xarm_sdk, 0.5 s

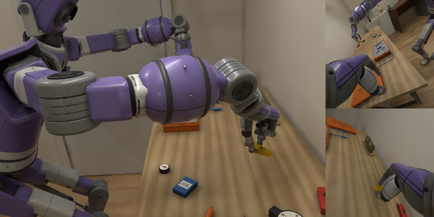R 597 -405 81, 0 0 -100, 89 46 0, 8, tips 15 32 124, 16 64 125, 6 45 63, -10 43 56. L 584 190 92, 0 0 -100, 15 99 0, 22, tips 16 -21 125, 15 -72 126, 7 -43 74, -10 -40 66. Base. Camera 307 -918 451, 14 90 -41, 97 -20 -11
right.set_servo_cartesian([597.4, -404.5, 81.1, -180.0, 0.0, 117.6])
right.set_gripper_position(67)
right.move_thumb(15.3, 32.0, 124.0)
right.move_index(15.6, 64.1, 125.1)
right.move_middle(6.4, 44.9, 62.9)
right.move_ring(-10.0, 42.5, 55.8)
left.set_servo_cartesian([584.4, 190.2, 91.9, -179.8, -0.1, 171.2])
left.set_gripper_position(191)
left.move_thumb(15.5, -21.0, 124.7)
left.move_index(15.4, -72.0, 125.7)
left.move_middle(6.6, -43.1, 73.8)
left.move_ring(-9.8, -40.2, 65.9)
base.move(0.0, 0.0, 0.0)

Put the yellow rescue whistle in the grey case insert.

right.set_servo_cartesian([581.2, -345.8, 84.8, -179.8, 0.0, 138.3])
right.set_gripper_position(0)
right.move_thumb(15.9, 41.7, 120.5)
right.move_index(17.3, 53.3, 122.1)
right.move_middle(6.4, 44.5, 63.1)
right.move_ring(-10.0, 42.1, 56.1)
left.set_servo_cartesian([584.8, 190.2, 91.8, -179.8, 0.0, 171.2])
left.set_gripper_position(192)
left.move_thumb(15.5, -20.6, 124.6)
left.move_index(15.4, -71.1, 125.7)
left.move_middle(6.5, -43.3, 73.9)
left.move_ring(-9.8, -40.2, 66.0)
